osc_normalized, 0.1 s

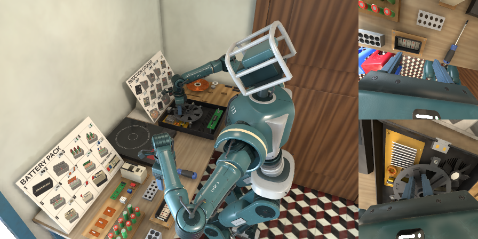R 504 -241 861, 0 0 -100, 51 -86 0, 19. L 312 312 970, 0 -1 -100, 1 -100 1, 80. Base. Camera -56 912 1856, 34 -69 -64, -91 -41 -4

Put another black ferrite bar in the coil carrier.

[-0.031, -0.058, 0.059, -0.001, 0.003, -0.013, 0.04, 0.000, 0.000, 0.000, 0.000, 0.000, 0.000, -0.45, 0.000, 0.000, 0.000]
